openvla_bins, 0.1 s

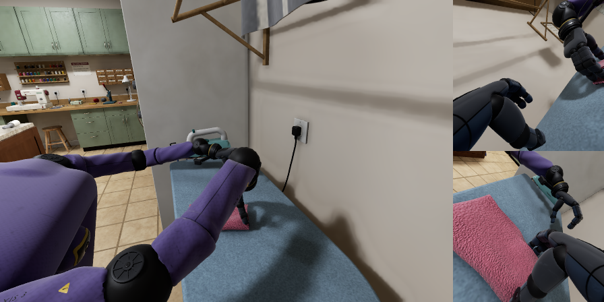R 40 171 621, 16 95 27, -11 -26 96, 79, tips 13 -11 104, 26 84 107, 7 84 107. L 56 68 804, 64 77 -6, -62 56 56, 52, tips 16 -6 106, 26 -74 107, 7 -74 107. Camera 1295, -4 -93 -36

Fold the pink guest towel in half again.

128 128 128 127 128 129 244 128 128 128 128 128 128 128 128 128 128 128 128 128 128 128 163 128 128 128 128 128 128 128 128 128
